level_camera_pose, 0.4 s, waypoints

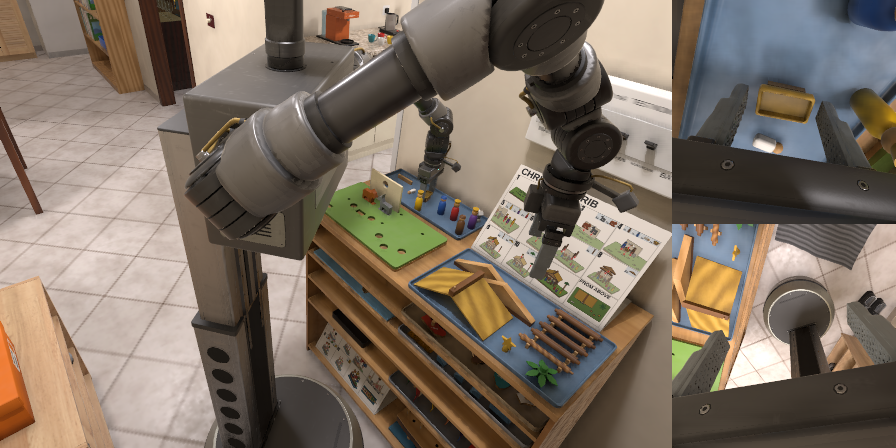R 363 452 556, 0 100 0, -34 0 -94, 110. L 370 827 1329, 0 100 0, -64 -1 -77, 64. Base. Camera 862, 2 59 80, 100 -4 0
R591613389500600500466500406110 L593707582500600500436499423064 B500500500

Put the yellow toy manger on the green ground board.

L593707582500600500436500423019
